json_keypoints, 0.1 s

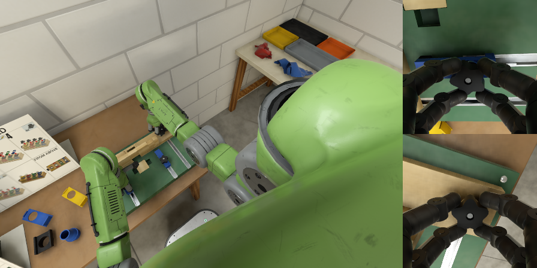R 562 -168 83, 0 1 -100, 33 -94 -1, 18, tips 19 -16 145, 18 17 145, -18 11 145, -18 -11 145. L 425 97 85, 6 8 -100, -99 9 -6, 14, tips 19 14 145, 18 -16 145, -18 -10 145, -18 15 146. Base. Camera 85 -41 818, 40 -31 -86, -61 -79 0
{"right": {"points": [562.0, -168.9, 203.1, 555.8, -150.4, 83.2, 568.2, -186.0, 83.0], "thumb": [18.5, -16.2, 145.3], "index": [18.4, 17.5, 145.1], "middle": [-18.4, 11.3, 144.7], "ring": [-18.4, -11.4, 144.6]}, "left": {"points": [417.6, 88.3, 204.1, 408.2, 99.0, 83.7, 442.2, 95.9, 85.6], "thumb": [18.9, 14.4, 145.4], "index": [18.4, -15.8, 145.4], "middle": [-18.4, -10.1, 144.7], "ring": [-18.4, 14.5, 146.0]}, "base": [0.0, 0.0, 0.000]}

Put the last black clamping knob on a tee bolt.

{"right": {"points": [562.2, -169.0, 202.4, 558.5, -157.6, 82.5, 566.0, -179.3, 82.4], "thumb": [18.5, -2.7, 139.7], "index": [19.4, -2.0, 136.6], "middle": [-17.4, 4.3, 142.2], "ring": [-17.4, -4.4, 142.0]}, "left": {"points": [418.0, 88.4, 202.5, 402.0, 100.0, 81.9, 448.6, 95.8, 84.4], "thumb": [17.9, 22.4, 145.9], "index": [18.4, -24.8, 145.9], "middle": [-18.4, -22.6, 146.2], "ring": [-18.4, 22.5, 146.5]}}
